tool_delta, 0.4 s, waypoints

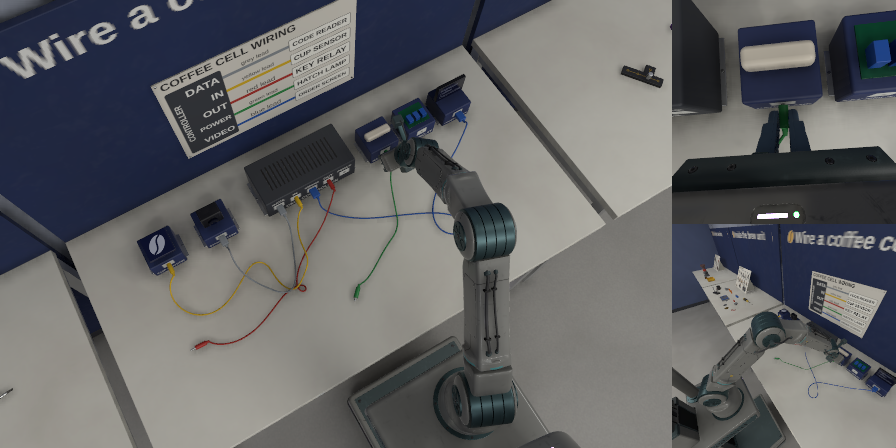R 137 1391 743, -25 86 44, 87 0 49, 11. Base. Camera 1441, -1 93 36, 100 1 0

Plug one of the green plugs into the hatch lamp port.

R510500505500502500490
